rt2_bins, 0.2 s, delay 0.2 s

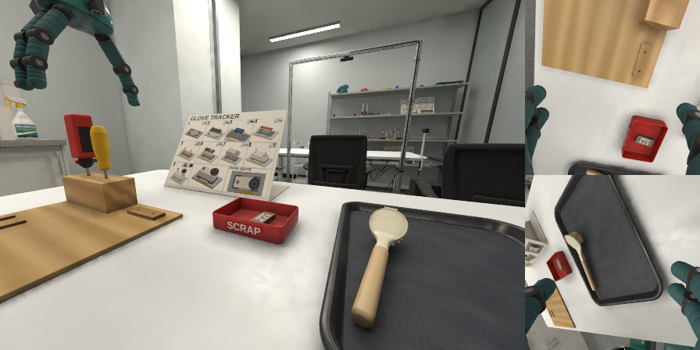R 436 -257 960, 23 60 -77, -27 -72 -64, 109, tips 0 -64 145, 12 63 146, -12 62 147. L 284 461 1006, 0 0 -100, 94 33 0, 125, tips 0 72 147, 12 -71 147, -12 -70 147. Base. Head 34 11. Camera 168 53 932, 81 55 -20, 57 -82 0

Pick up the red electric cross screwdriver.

0 128 128 128 128 128 128 33 128 128 128 128 128 128 128 128 128 119 154 128 128 128 123 23 128 126 128 128 131 128 128 131 128 128 128 128 128 128
